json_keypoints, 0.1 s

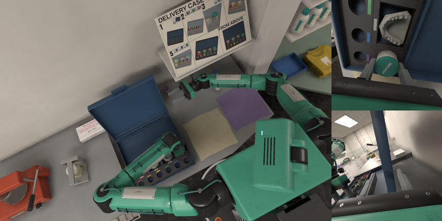R 629 139 146, 0 100 0, 97 0 -24, 52. L 371 234 50, 0 -14 -99, 100 0 0, 55. Base. Camera 56 272 1365, 39 -5 -92, -43 -89 -14
{"right": {"points": [628.4, 18.9, 145.9, 593.9, 139.0, 154.7, 663.7, 138.8, 137.1]}, "left": {"points": [371.6, 250.7, 169.3, 409.0, 234.0, 50.4, 333.8, 234.3, 50.5]}, "base": [0.0, 0.0, 0.000]}

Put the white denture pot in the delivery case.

{"right": {"points": [628.5, 18.8, 145.8, 594.0, 139.0, 154.5, 663.9, 138.7, 137.1]}, "left": {"points": [370.6, 250.9, 169.4, 414.9, 234.2, 50.4, 325.7, 234.5, 50.6]}}
